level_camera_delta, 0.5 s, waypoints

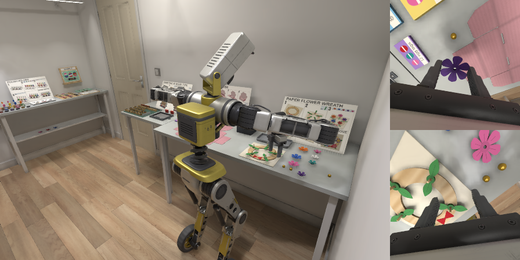R 430 615 1036, 0 100 0, 29 0 -96, 66. L -128 589 1634, 0 100 0, 16 0 -99, 52. Base. Camera 672, -2 40 91, 100 4 0

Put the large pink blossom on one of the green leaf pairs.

R585508452500492499500 L500500500500500500490 B500500500
